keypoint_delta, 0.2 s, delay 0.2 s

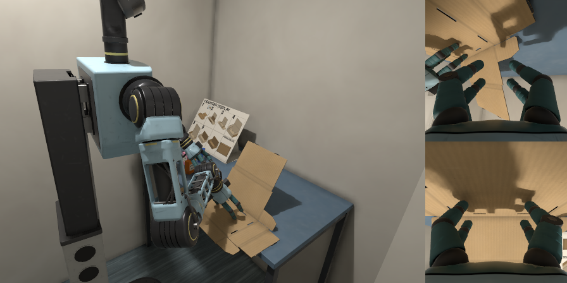R 100 623 827, 43 84 32, -60 0 80, 92, tips 21 -53 132, 19 55 132, -19 53 131, -19 -53 131. L 13 554 1002, 69 69 -20, 16 12 98, 40, tips 19 28 131, 19 -28 131, -19 -28 131, -19 28 131. Base. Camera 1457, 2 39 92, 100 -6 0

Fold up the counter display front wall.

R533487546425537424405535453t498490500i500508500m500509500r500491500 L418517382492487563531497595t500493500i500509499m500509499r500492499 B500500500
